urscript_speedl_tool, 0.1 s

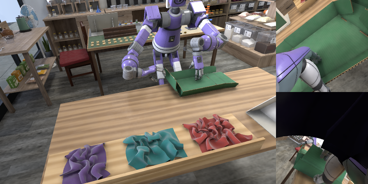R 106 571 993, 69 72 8, 72 -69 9, 51, tips 15 14 125, 21 80 125, 4 80 125, -12 81 122. L 366 621 1103, -8 93 36, -22 -37 91, 96, tips 15 11 123, 21 -105 125, 4 -103 125, -13 -105 122. Base. Camera 658, -4 57 82, 100 7 0

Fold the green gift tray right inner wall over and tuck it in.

speedl(in_tool([0.000, 0.000, 0.000, 0.00, 0.00, 0.00]), a=5) # right
rq_move(120) # right
set_thumb([0.000, 0.000, 0.000]) # right
set_index([0.000, 0.000, 0.000]) # right
set_middle([0.000, 0.000, 0.000]) # right
set_ring([0.000, 0.000, 0.000]) # right
speedl(in_tool([0.002, -0.010, -0.006, -0.15, 0.06, -0.01]), a=5) # left
rq_move(8) # left
set_thumb([0.001, -0.009, 0.003]) # left
set_index([0.000, 0.009, 0.004]) # left
set_middle([0.000, 0.000, 0.000]) # left
set_ring([0.000, 0.000, 0.000]) # left
set_base([0.000, 0.000, 0.00])
